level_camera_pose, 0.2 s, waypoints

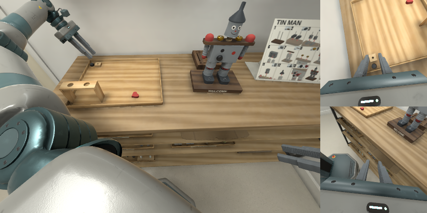R 393 399 134, -49 70 52, 73 0 68, 33. L -409 385 710, 48 88 1, -8 5 -100, 37. Base. Head 36 51. Camera 1264, 0 78 63, 100 0 0
R598600283451570552573500568033 L398596427548588501492505400037 B500500500 E500500

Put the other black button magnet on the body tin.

L389604430550587503505500400037
